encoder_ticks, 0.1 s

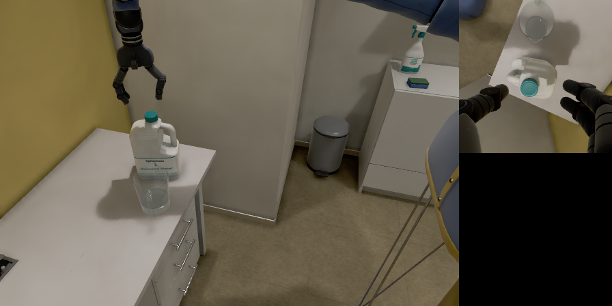R joints 102 17 -117 50 -79 23 99, 1025 -235 365, 0 1 -100, 91 40 1, 84, tips 0 -54 176, 15 53 178, -15 53 178. Torso joints 826. Camera 462 630 923, 22 -74 -63, -96 -29 0
3210,2247,719,2622,1154,2315,3174,84,0,-54,176,15,53,178,-15,53,178,826

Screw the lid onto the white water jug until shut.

done
